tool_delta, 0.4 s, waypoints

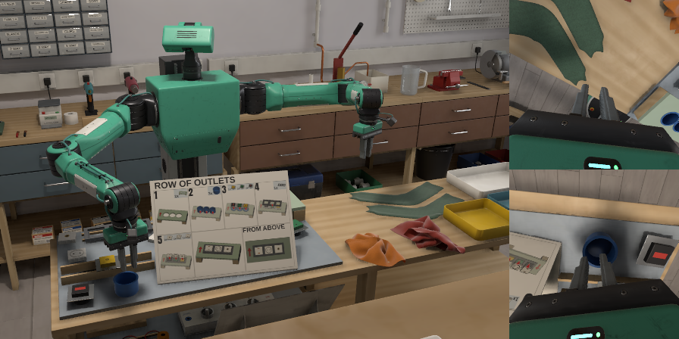R -351 845 1320, 0 100 0, -82 0 -57, 20. L 405 730 1880, 0 100 -1, -75 -1 -66, 20. Base. Camera 942, 0 39 92, 100 0 0

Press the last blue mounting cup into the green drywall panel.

R497511522501501499500 L500499500500501500500 B500500500
